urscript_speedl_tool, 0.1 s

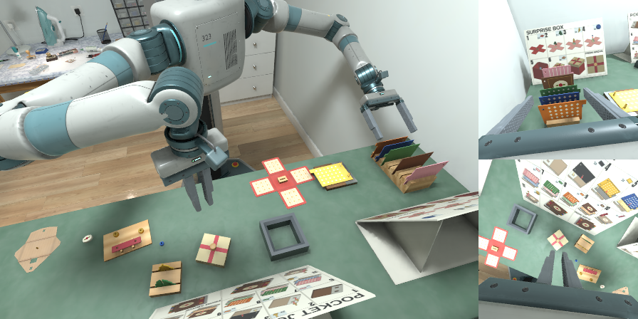R -101 447 307, -1 100 -2, -85 -2 -53, 18. L 541 587 680, 23 41 -88, -97 0 -25, 128. Base. Camera 707, -3 72 70, 100 4 0

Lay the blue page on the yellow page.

speedl(in_tool([0.000, 0.000, 0.000, 0.00, 0.00, 0.00]), a=5) # right
rq_move(219) # right
speedl(in_tool([-0.009, 0.002, 0.030, 0.00, 0.00, 0.00]), a=5) # left
rq_move(0) # left
set_base([0.000, 0.000, 0.00])
